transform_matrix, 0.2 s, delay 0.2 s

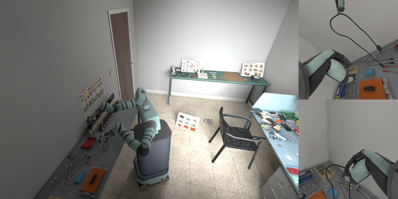R 581 137 1270, 27 66 -70, 96 -13 24, 0, tips 15 32 91, 16 43 92, 6 37 54. L 501 238 1145, 35 0 -94, -94 0 -35, 28, tips 13 -19 104, 17 -59 105, 3 -60 105. Base. Camera 353 1175 2147, -23 -80 -55, -96 29 -1
right matrix: -0.065 0.961 0.268 0.581 0.737 -0.135 0.662 0.137 0.673 0.240 -0.700 1.270; gripper: 0.000; thumb: 0.015 0.032 0.091; index: 0.016 0.043 0.092; middle: 0.006 0.037 0.054
left matrix: 0.000 -0.938 0.346 0.501 -1.000 -0.001 -0.004 0.238 0.005 -0.346 -0.938 1.145; gripper: 0.028; thumb: 0.013 -0.019 0.104; index: 0.017 -0.059 0.105; middle: 0.003 -0.060 0.105
base: 0.000 0.000 0.000

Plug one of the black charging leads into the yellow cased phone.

right matrix: -0.065 0.961 0.268 0.586 0.737 -0.135 0.662 0.138 0.672 0.240 -0.700 1.306; thumb: 0.015 0.037 0.088; index: 0.017 0.039 0.090; middle: 0.006 0.037 0.055
left matrix: 0.000 -0.938 0.346 0.501 -1.000 -0.001 -0.005 0.238 0.005 -0.346 -0.938 1.145; thumb: 0.012 -0.018 0.104
